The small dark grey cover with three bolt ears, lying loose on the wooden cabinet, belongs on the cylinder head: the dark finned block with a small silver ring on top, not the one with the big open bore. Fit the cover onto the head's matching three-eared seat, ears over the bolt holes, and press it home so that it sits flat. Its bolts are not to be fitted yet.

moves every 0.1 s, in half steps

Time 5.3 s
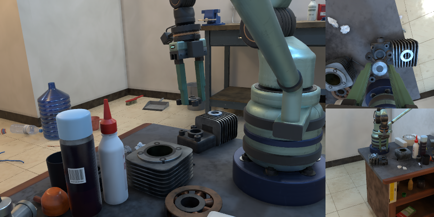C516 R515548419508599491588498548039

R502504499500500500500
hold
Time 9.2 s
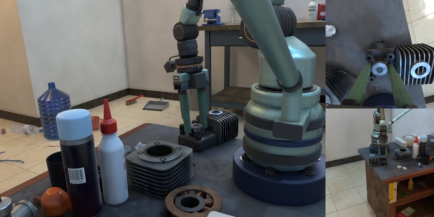C516 R516566421507599491588498548039

R507514501
hold
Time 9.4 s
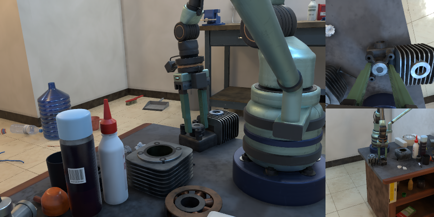C516 R517566421507599491588498548039

hold
hold
R504510498
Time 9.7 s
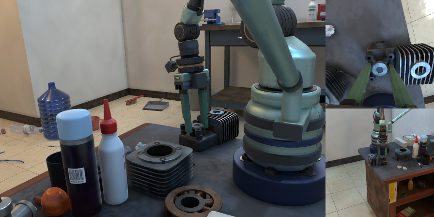C516 R517566421507599491587498548039

R504506498
R504502498
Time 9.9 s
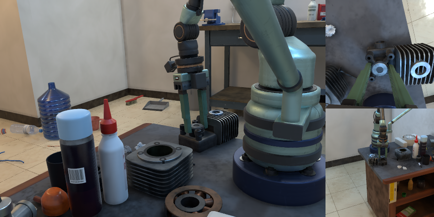C516 R516565421507599491588498548039

R507500501
hold
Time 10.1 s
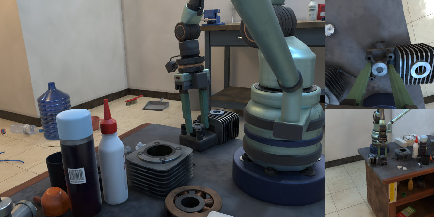C516 R517565421507599491587498548039

hold
hold
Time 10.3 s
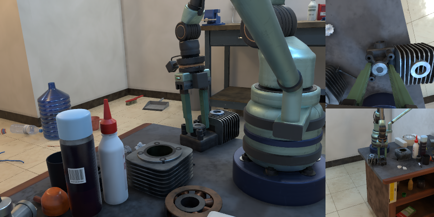C516 R517565421507599491588498548039

R500500500
hold
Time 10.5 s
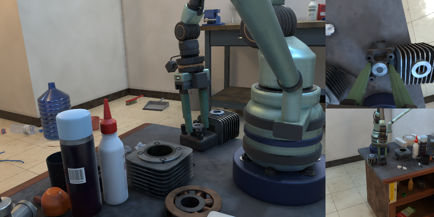C516 R517565421507599491587498548038

hold
hold
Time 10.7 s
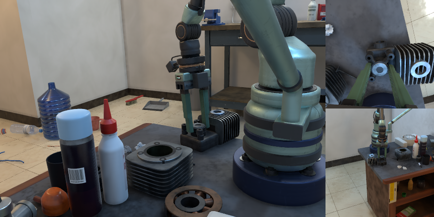C516 R518565421507599491588498548039

hold
R500500500
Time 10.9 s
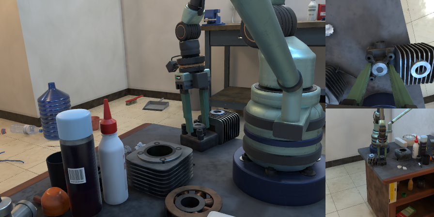C516 R517565421507599491588498548039

hold
hold
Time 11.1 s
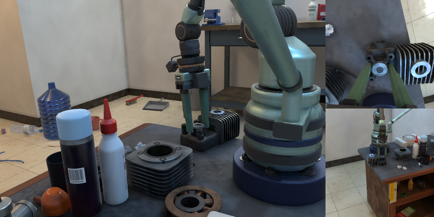C516 R518565421507599491588498548038

hold
hold
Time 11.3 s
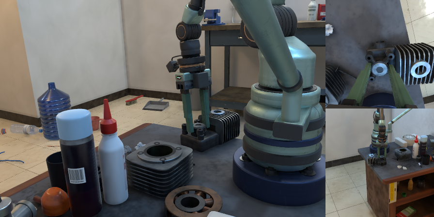C516 R518565421507599491587499548039

hold
hold
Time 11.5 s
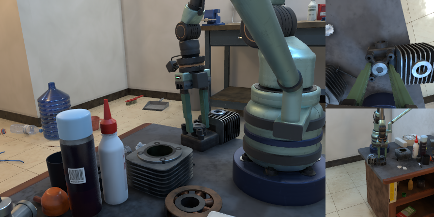C516 R517565421507599491588498548039

hold
R503500501500500500510
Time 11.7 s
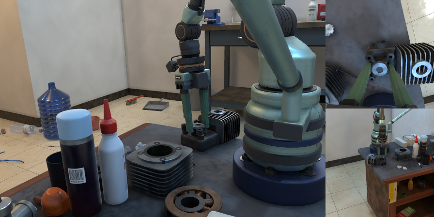C516 R518565421507599491588498548038

hold
hold
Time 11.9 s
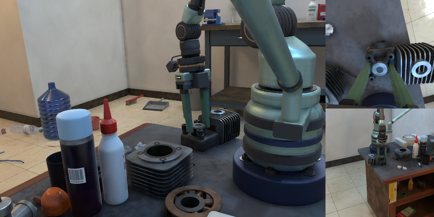C516 R518565421507599491588498548041

hold
hold
R500496500500506500500
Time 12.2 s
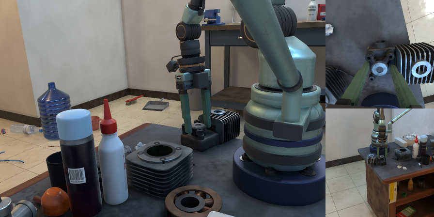C516 R518565421507599491588498548048

R502492499502512499500
hold
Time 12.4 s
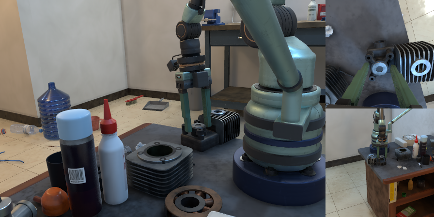C516 R518565421507599491589498546048

R502498499500504500500
hold
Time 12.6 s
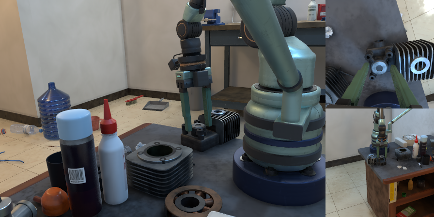C516 R518564421507599491590498543048

hold
R498500501500504500497
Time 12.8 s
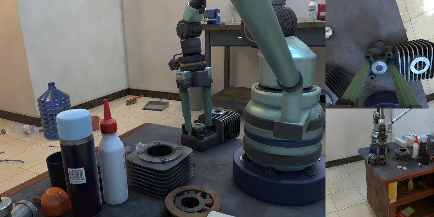C516 R518564421507599491590498543048

R496502502499508498460
R497502499499506498460
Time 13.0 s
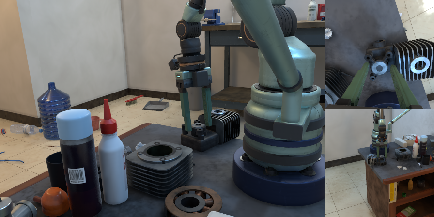C516 R518564421507599490591497541039

R499500498500502500461
hold
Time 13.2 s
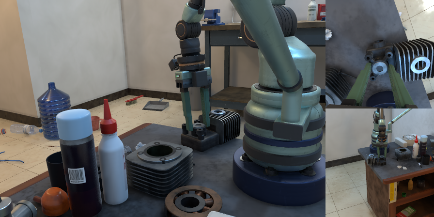C516 R518564421507599490592497540039

hold
hold
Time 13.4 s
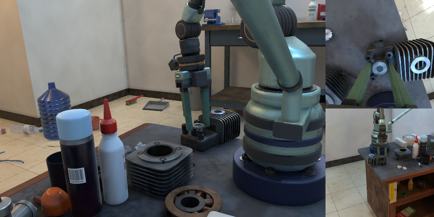C516 R517564421507599490592497540039

R500496500
R500494500
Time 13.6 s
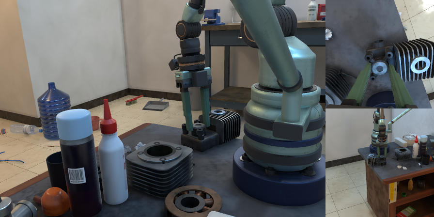C516 R518564421507599490592497540039

R497492499
R496490497
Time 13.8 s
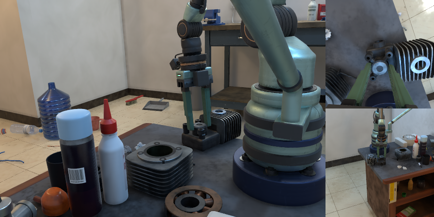C516 R518564422507599491592498540039

R493490495
R499494498500500500500
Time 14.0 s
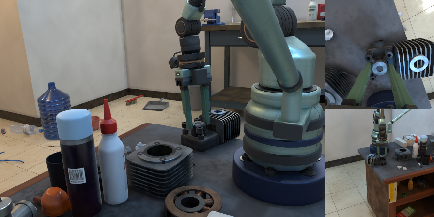C516 R518563421507599491592497540039

hold
hold
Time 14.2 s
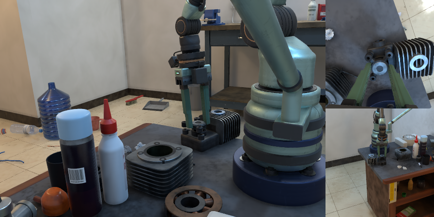C516 R518563421507599491592497540039

hold
R502502504498494501500
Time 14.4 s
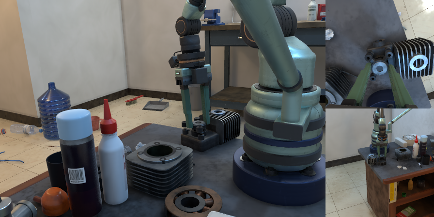C516 R518563421507599490592497540039

R504506504498488501500
R504506503
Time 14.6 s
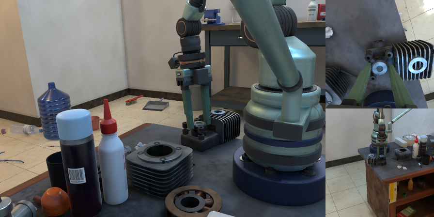C516 R518563422507599490590498544039

R500506500
R497506499
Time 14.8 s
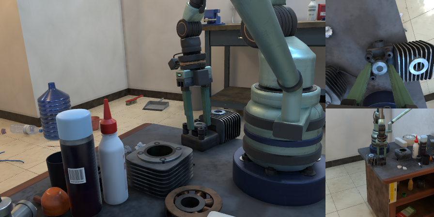C516 R518564422507599490590498544039

hold
R500504500
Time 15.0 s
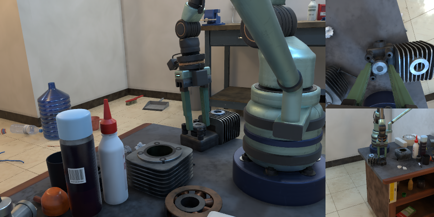C516 R518564421507599490590498544039

hold
hold
R505506502
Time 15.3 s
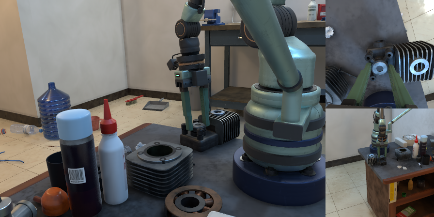C516 R517564421507599490590498544039

R505510502
R505514502
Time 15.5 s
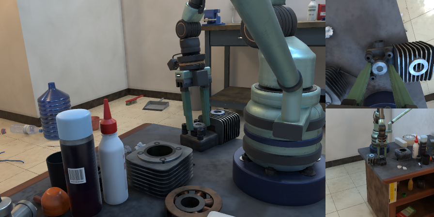C516 R518564422507599490590498545039

R504514500500500500500
R500514496
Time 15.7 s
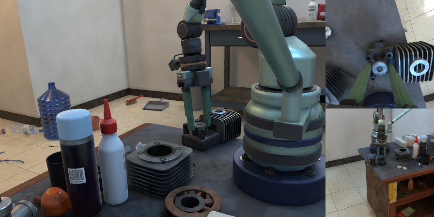C516 R519565422507599490589498545039

R497514495
hold
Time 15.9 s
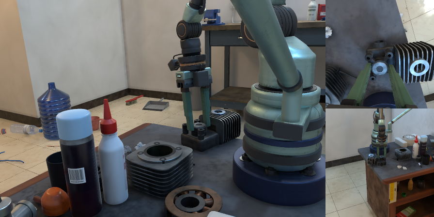C516 R518565422507599490590498544039

hold
R504514498
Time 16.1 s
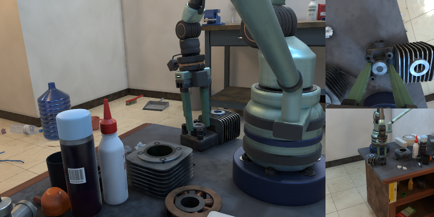C516 R518565422507599490589498545039

R504516500
hold
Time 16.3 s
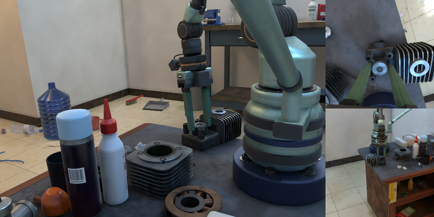C516 R519565422507599490589498545039

hold
hold
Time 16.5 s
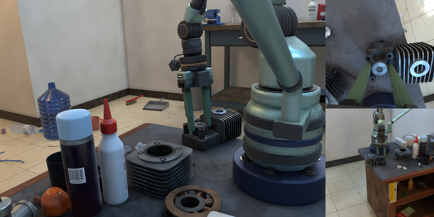C516 R519565422507599490589498545039

R497508495
R499504498500500500510
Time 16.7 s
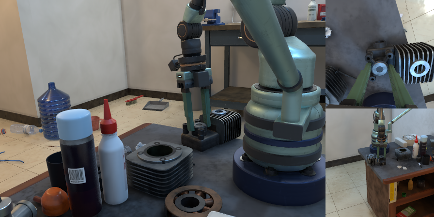C516 R518565422507599490589498545039

R503504501500500500506
hold
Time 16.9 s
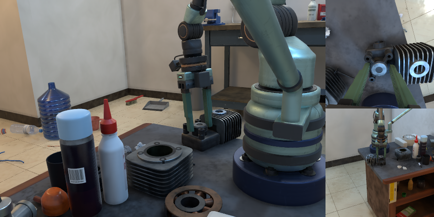C516 R519565422507599490589498545045

hold
R497498499
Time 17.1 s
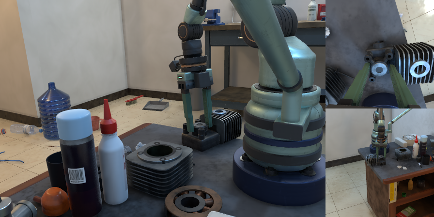C516 R519566422507599490589498545045

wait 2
R500500500
hold
R500498500
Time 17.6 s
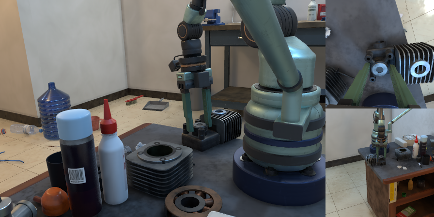C516 R519565422507599490589498545045

R500484500
R500464500
